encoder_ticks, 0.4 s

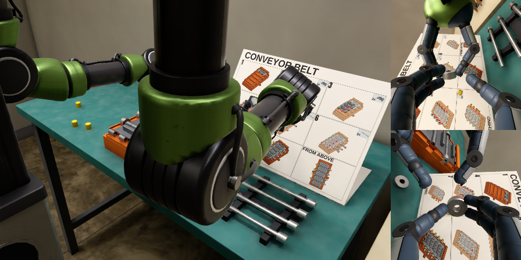R joints -8 -11 101 29 -78 -33, 486 -27 991, 60 70 -39, 50 6 87, 23, tips 0 -20 145, 12 21 146, -12 20 146. L joints -4 -13 97 42 -77 -52, 449 12 994, 49 -85 -21, -42 -1 -91, 32, tips 0 24 145, 12 -24 146, -12 -25 146. Torso joints 812. Base. Camera -155 -415 1379, 65 57 -50, 66 -75 0
1961,1925,3192,2379,1161,1674,23,0,-20,145,12,21,146,-12,20,146,2006,1901,3148,2522,1173,1459,32,0,24,145,12,-24,146,-12,-25,146,812,0,0,2048

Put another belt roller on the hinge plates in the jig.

1962,1924,3190,2382,1164,1673,8,0,-7,140,12,11,143,-12,9,142,2034,1903,3073,2804,1109,1772,27,0,22,145,12,-21,146,-12,-22,146,813,0,0,2048
